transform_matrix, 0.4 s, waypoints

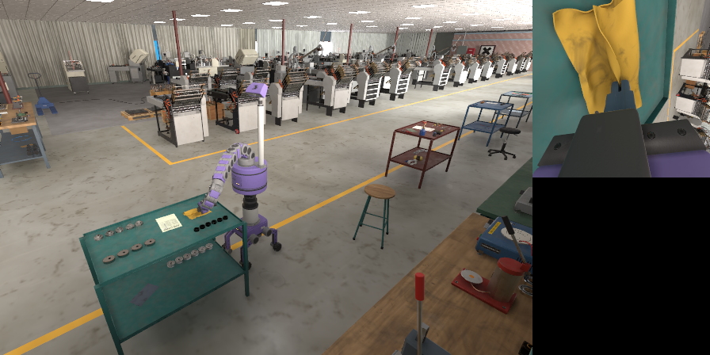R 614 106 35, -3 -77 -64, -2 -64 77, 2. Base. Camera 1516 1916 1256, -61 -67 -43, -74 67 0
matrix: 0.999 -0.023 -0.033 0.614 -0.040 -0.642 -0.766 0.106 -0.004 0.767 -0.642 0.035; gripper: 0.002
base: 0.000 0.000 0.000

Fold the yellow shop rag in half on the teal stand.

matrix: 0.999 -0.029 -0.025 0.615 -0.038 -0.780 -0.625 0.130 -0.002 0.626 -0.780 0.022; gripper: 0.000
